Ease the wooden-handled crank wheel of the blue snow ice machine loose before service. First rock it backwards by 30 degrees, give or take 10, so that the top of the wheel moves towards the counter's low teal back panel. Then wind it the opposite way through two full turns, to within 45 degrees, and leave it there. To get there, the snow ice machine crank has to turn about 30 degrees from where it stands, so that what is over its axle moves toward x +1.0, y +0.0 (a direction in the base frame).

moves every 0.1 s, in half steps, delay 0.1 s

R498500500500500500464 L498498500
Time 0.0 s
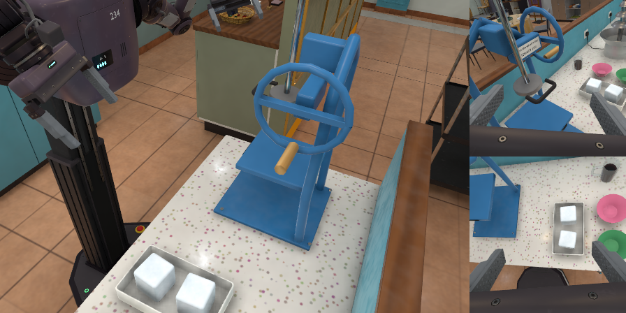C541 R442594377553584497470516406110e329551380 L506586489530531410406525478110e448620585

R504502500504502498500
R512504500510506494500
R530508498520512488500
R550514495532516482500
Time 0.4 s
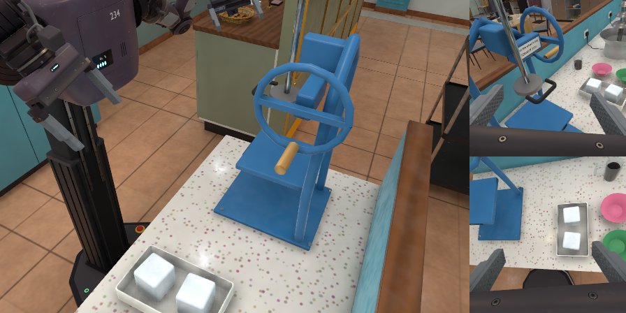C541 R444594377555584499468520407110e330552379 L506585489530531410406525478110e449619585

R566520495540522482500 L496500500
R576522497544526481500
R582524499546528483500
R586522503546528485500
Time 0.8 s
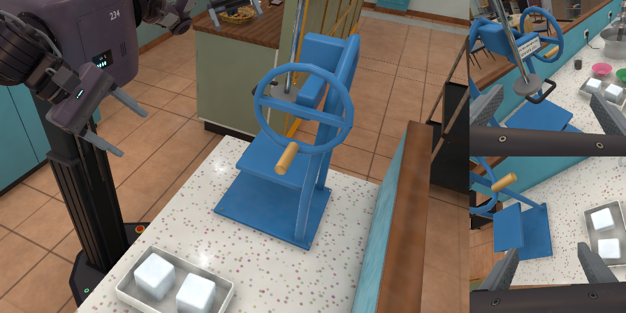C541 R460599376568572514458554427074e336560367 L506586489530531410406525478110e448620585

R586522507546528489500
R584522507544528493500
R580520505538528498500
R574518507534526502500e613628453
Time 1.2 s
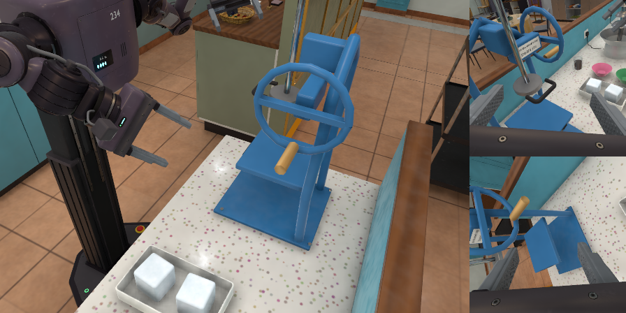C541 R478604377575563522451575456074e352574352 L506586489530531410406525478110e448620585

R572518509532524504500e606598475
R578518511530526506500e610580489
R586524513532530510500
R590526515530534512500
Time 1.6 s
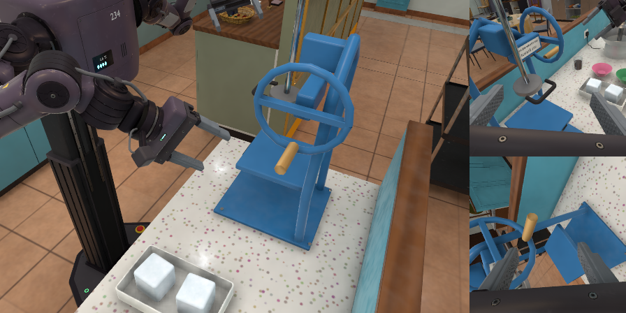C541 R498609379577559522441580491074e376597346 L506585489530531410406525478110e448620584

R590526513526536514500
R578524511522532514500
R564520507516528514500
R542512504510522510500
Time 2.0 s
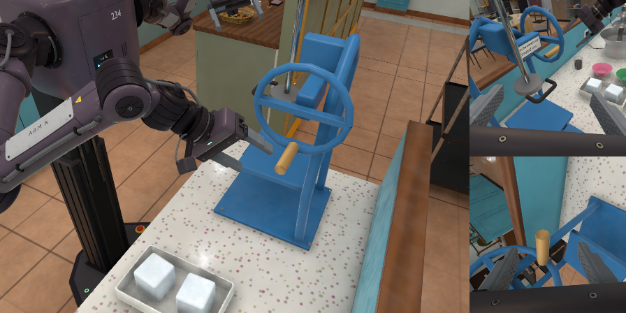C541 R515614381576563516435574519074e401605349 L506586489530532410406525478110e448620584

R522506504504514506500e536488508
R508502500502508504500e518488502
Re506494500
hold
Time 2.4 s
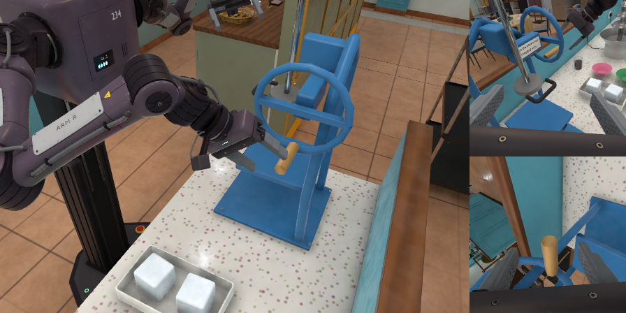C541 R522617382573567511433568530074e410604351 L506586489530531410406525478110e448620584

hold
hold
L498498500
R496498500
R494498500
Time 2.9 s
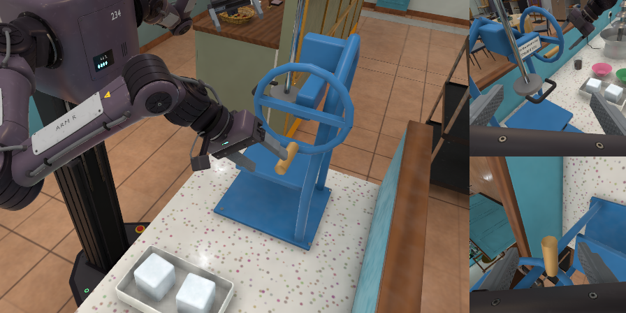C541 R522617382573567511433568530074e410603351 L506586489530531410406525478110e448620584

hold
hold
hold
R510508508500500500489
R524518518502500502481
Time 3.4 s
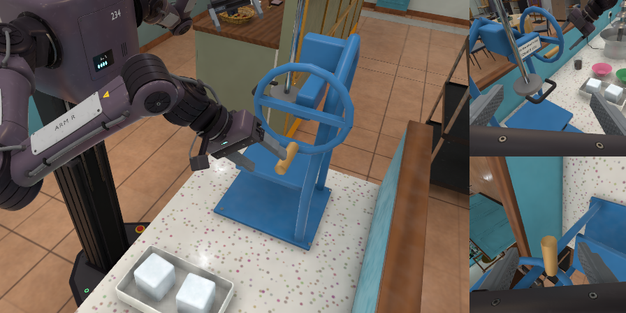C541 R522617382573567511433568530074e410603351 L506585489530531410406525478110e448620584

R538528528502502504500
R548534531502502504473
R544534531502500504500
R534528526502500502491
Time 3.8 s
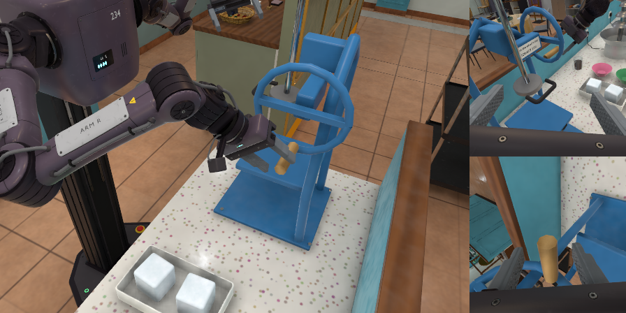C541 R529622386572569511432566531060e418605355 L506585489530531410406525478110e448620584

R522516518
R512510510500502502500
R504502504
R498500502
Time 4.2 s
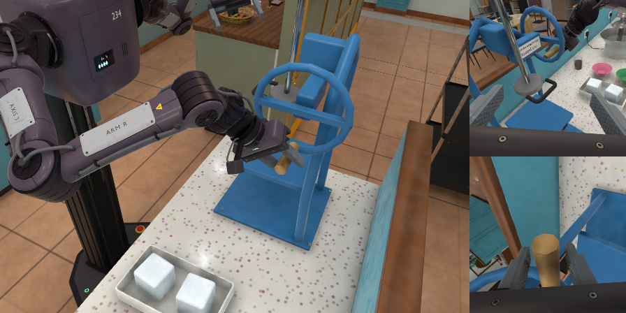C541 R537628392570570511431564533044e424606359 L506586489530531410406525478110e448620584

hold
R496498498500500498478
hold
hold
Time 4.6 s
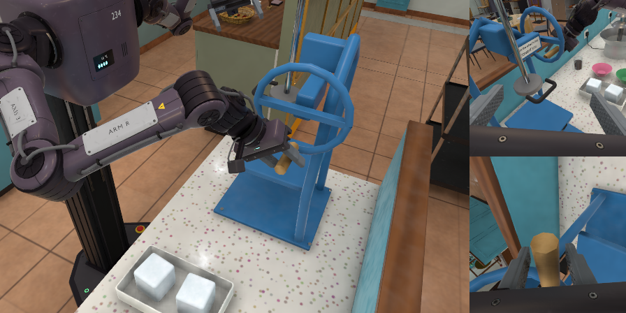C541 R537628392570570511431564533044e424607359 L506586489530531410406525478110e448620584

hold
hold
hold
hold
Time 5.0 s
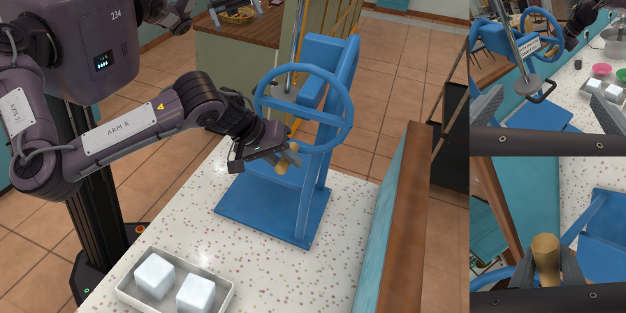C541 R537628392571570511431565533026e424607359 L506586489530531410406525478110e448620584

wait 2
R492498502
R486498504
R472496510
R462494516
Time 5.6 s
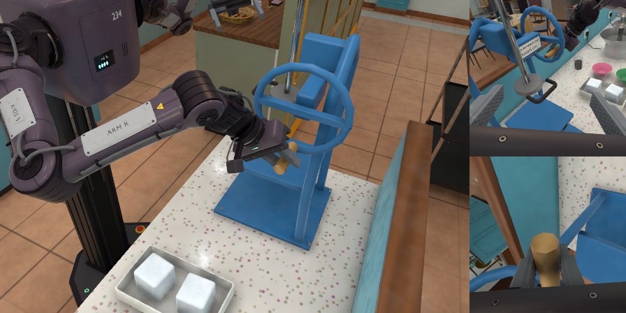C541 R536628392570570511431564533026e423607358 L507586489530531410406525478110e448620584

R458490516
R460486516
R468486512
R476488508500500498500
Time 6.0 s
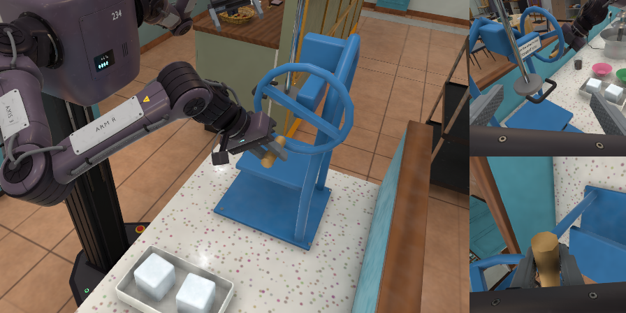C541 R530626395571570511431565533026e420607357 L506586489530531410406525478110e448620584

R484492506
R488494504
hold
hold
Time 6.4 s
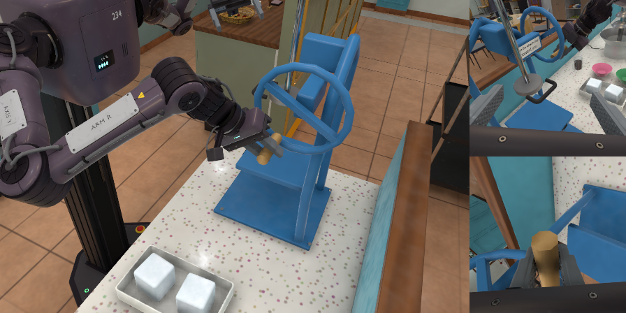C541 R527625397571570511431565532026e419607356 L506586489530531410406525478110e448620584

hold
R498502498
R508508494
R528514484
R550518473502500502500
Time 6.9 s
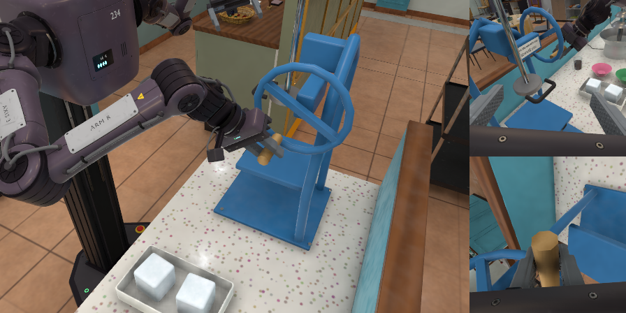C541 R528625396571569511432566532026e419607356 L505585489530531410406526478110e448620584

R568510465502500504500
R576496461
R574476463502502502500
R564458467
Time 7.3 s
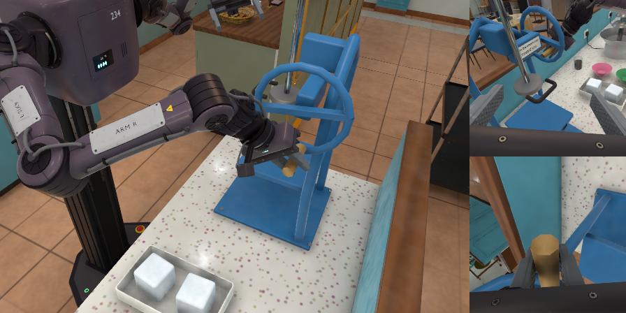C541 R541628390570571512430564532026e427605360 L506586489530532410406525478110e448620585

R554440471500500502500
R544426477502500502506
R530416484
R514410490
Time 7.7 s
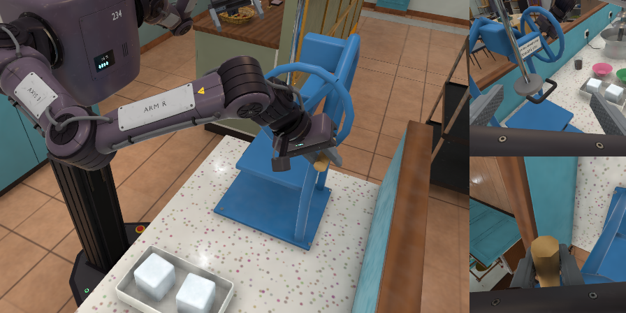C541 R556616383568572513428561533026e438594367 L507586489530531410406525478110e448620584

R498408498498500496500
R484410504
R470416510498500496500
R458422516498500494500e488466486
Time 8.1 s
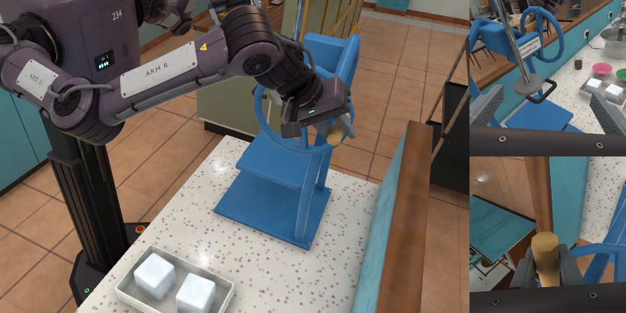C541 R556597383569571512430563533026e442582370 L506586489530531410406525478110e448620584

R442432523498500496500e474470476
R432444529498500494500e468474468
R422462533e456480463
R416482535500500498500e452486463
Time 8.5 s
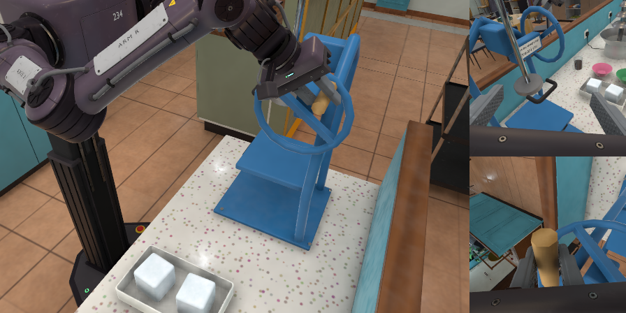C541 R545584388573568510433567532026e436576364 L507586489530531410406525478110e448620584

R414506537500500500500e448492463
R416530535e450496467
R424552533e450504469
R436568527e450502473
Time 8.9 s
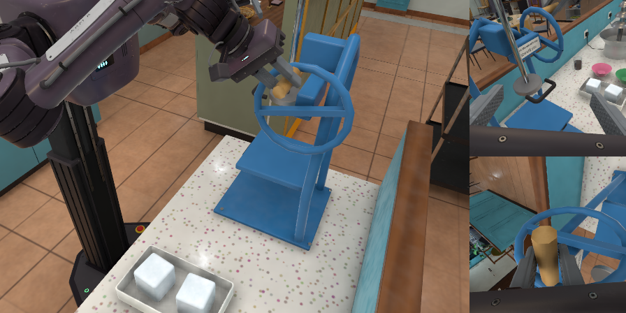C541 R528583396575565509435570531026e424573355 L506585489530531410406525478110e448620584

R448580521504500508500e456510477
R460588516e468524482
R474592510504500506500e476534486
R486596504
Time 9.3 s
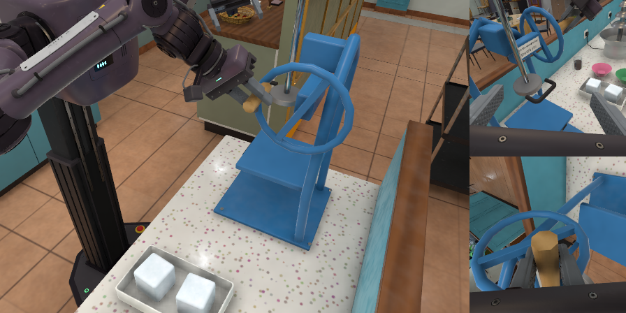C541 R518598401573567510434568531026e415575350 L506586489530531410406525478110e448620585

R502590496502500504500
R516588490502500504500
R532580482e508544504
R546570475502500502500e518540510
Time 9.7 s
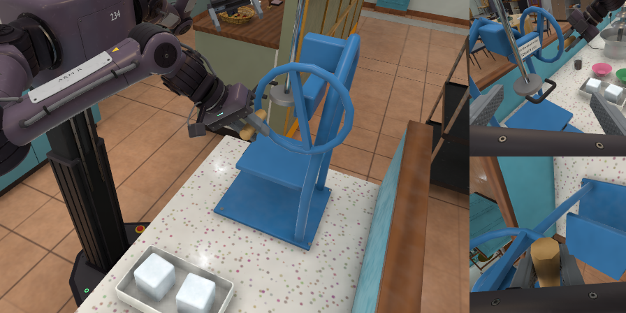C541 R520616400572569511432566532026e412583349 L506585489530531410406525478110e449620585

R560556467
R572540463502502504500
R578516459
R580490459
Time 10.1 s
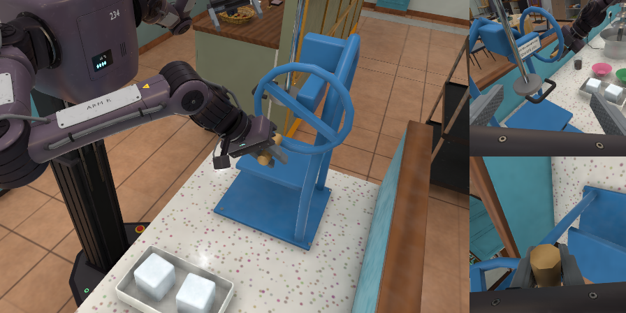C541 R532629394570570512430564533026e417590351 L506586489530531410406525478110e448620585

R578462459500500500500
R570440463502500502500
R556424471
R542418478
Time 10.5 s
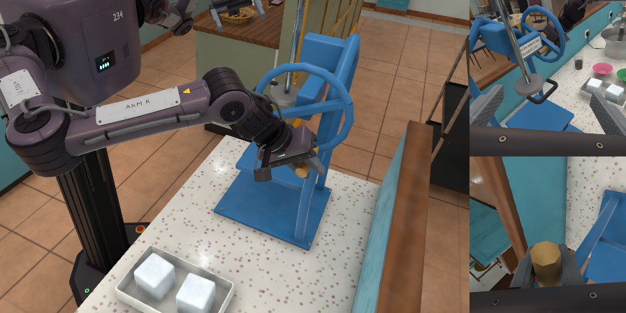C541 R548627387569572513429562533026e429588357 L507586489530532410406525478110e448620584

R530412484500500500500
R518412488
R504410494
R492412500500500498500
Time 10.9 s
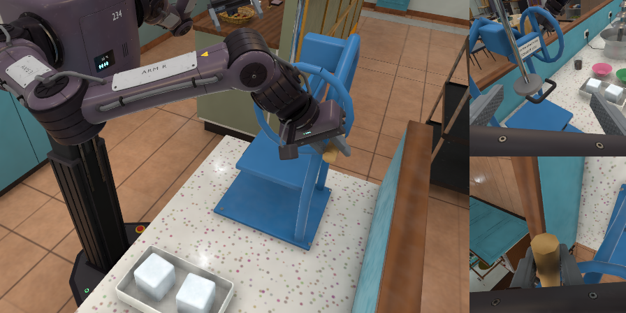C541 R557610383568572513429562533026e437578365 L506585489530531410406525478110e448620584

R478416508498500496500e498456506
R464420514498500496500e486456496
R448430521498500496500e472468484
R438442525498500494500
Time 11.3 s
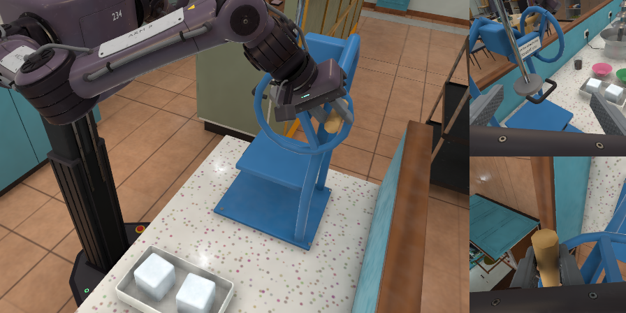C541 R553591385570570512431564533026e436568365 L507586489530531410406525478110e448620584

R428460531498500496500
R418478535500500498500
R414500537
R416524537500498504500e460512472
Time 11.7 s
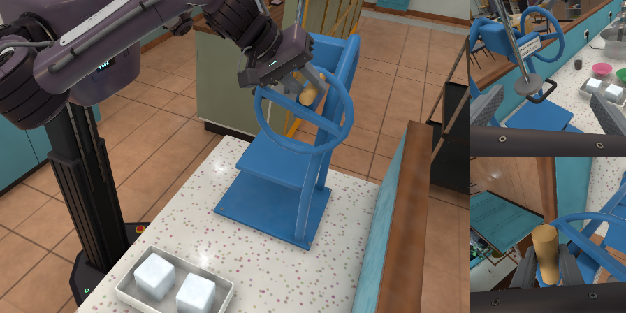C541 R538580391575565509435570531026e427566358 L506586489530531410406525478110e448620584

R422550535e460506476
R432566529e462518476
R446578523502500506500
R458588516504500508500
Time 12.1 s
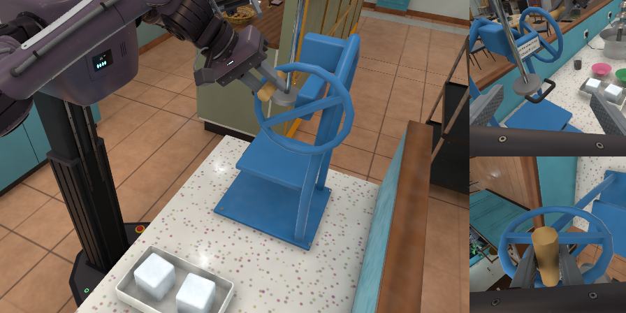C541 R522587399575566510435569531026e417568352 L505585489530531410406525478110e448620584

R472594510
R482596506502500506500
R498596498504500508500
R512594492
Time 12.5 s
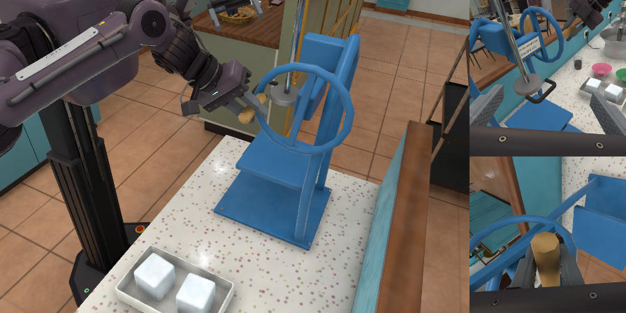C541 R517605401574567511434568531026e411576349 L506586489530531410406525478110e448620585

R528586484502502506500
R538574478
R542556478
R540536478
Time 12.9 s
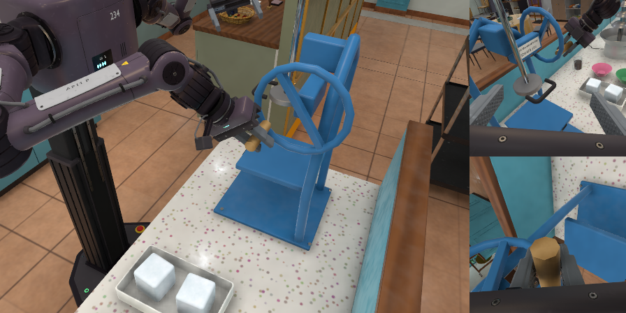C541 R523622399571569511432565532026e413584349 L506585489530531410406525478110e448620585

R530520484
R520508488
R510500492
hold
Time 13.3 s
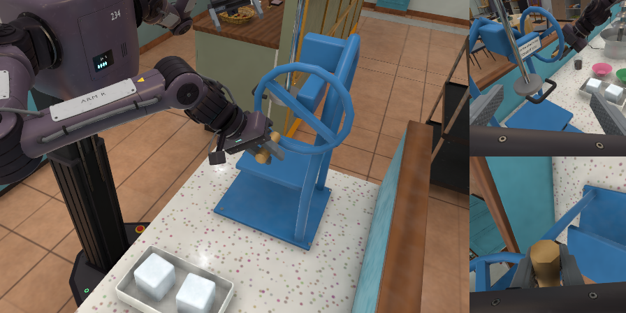C541 R528626396571570511431565532026e415587350 L506585489530531410406525478110e448620585

hold
hold
R502494496500500500521
hold
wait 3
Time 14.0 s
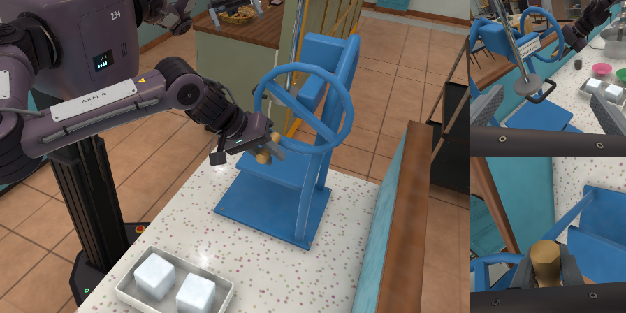C541 R529626396571569511431565532028e416587350 L506585489530531410406525478110e448620585

hold
R494500500500500500540
R488492500500500500540
R480482498500500500540
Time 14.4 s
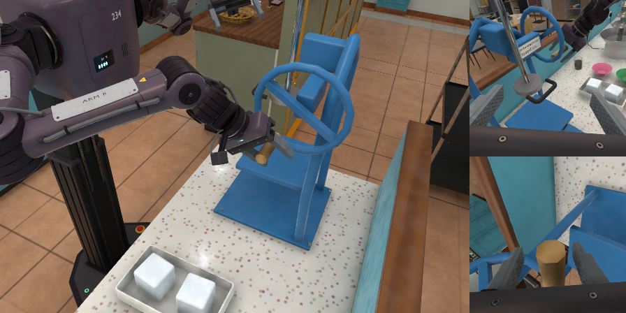C541 R529626396571569511431565532068e416586350 L506586489530531410406525478110e448620584

R466468496500500500535
R452456497
R446448497
R446446495
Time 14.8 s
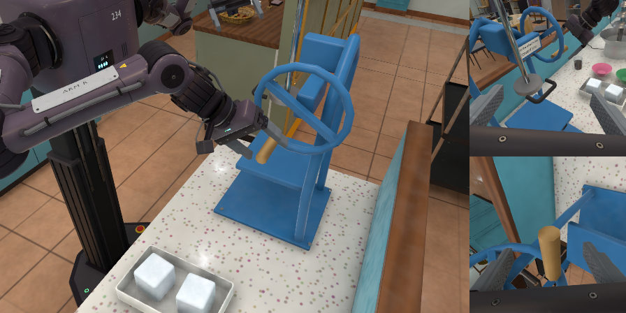C541 R521618395571569511431565532095e411584348 L506586489530531410406525478110e448620584

R452456495
R464464496
R476476498
R486486498
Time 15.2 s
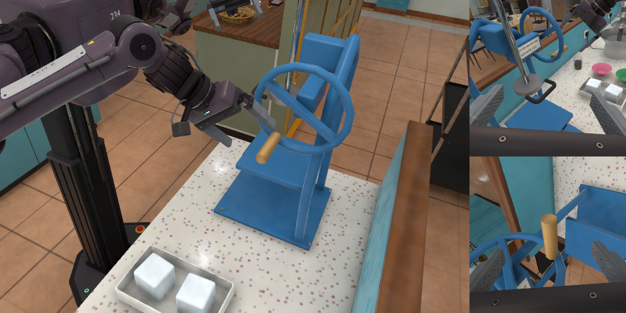C541 R512609394571569511432565532110e405581346 L506585489530531410406525478110e448620584

R492492500
hold
hold
hold
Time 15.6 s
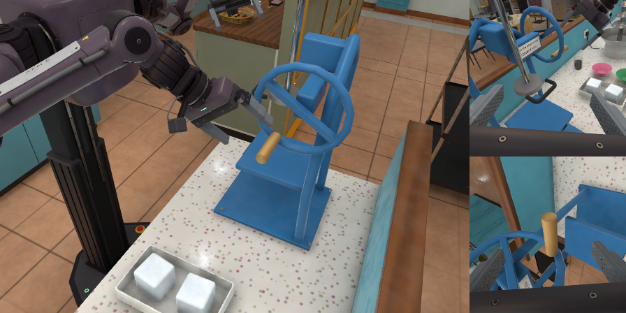C541 R511607394571569511431565532110e404580346 L506586489530531410406525478110e448620584

hold
hold
hold
hold
